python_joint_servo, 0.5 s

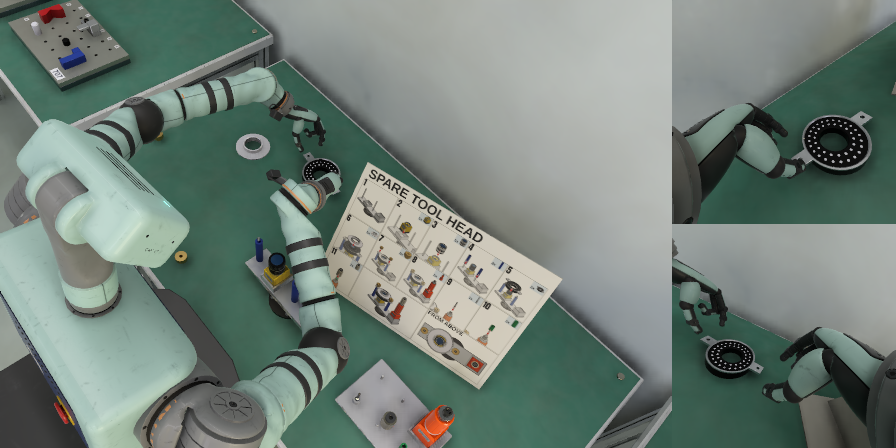R joints 59 4 -44 85 26 -91 105, 576 110 101, 26 34 -90, 96 -15 22, 25, tips 13 13 104, 13 66 105, 6 36 62. L joints 62 48 -43 52 114 -60 10, 667 262 53, -12 -44 -89, -97 25 1, 25, tips 13 -13 104, 13 -66 105, 5 -36 62. Torso joints 220. Base. Camera 37 -402 1080, 42 36 -83, 75 -66 10
right.servo_j([1.035, 0.076, -0.770, 1.484, 0.457, -1.595, 1.832])
right.gripper.move(0.025)
right.move_thumb(0.013, 0.013, 0.104)
right.move_index(0.013, 0.066, 0.105)
right.move_middle(0.006, 0.036, 0.062)
left.servo_j([1.079, 0.836, -0.756, 0.913, 1.991, -1.047, 0.170])
left.gripper.move(0.025)
left.move_thumb(0.013, -0.013, 0.104)
left.move_index(0.013, -0.066, 0.105)
left.move_middle(0.005, -0.036, 0.062)
torso.move(0.220)
base.move(0.000, 0.000, 0.000)

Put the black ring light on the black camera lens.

right.servo_j([1.193, -0.018, -0.693, 0.998, 0.549, -1.304, 1.777])
right.move_index(0.013, 0.065, 0.105)
left.servo_j([1.077, 0.835, -0.756, 0.913, 1.990, -1.046, 0.169])
left.move_thumb(0.013, -0.013, 0.105)
left.move_index(0.013, -0.065, 0.105)
left.move_middle(0.005, -0.036, 0.063)
torso.move(0.221)
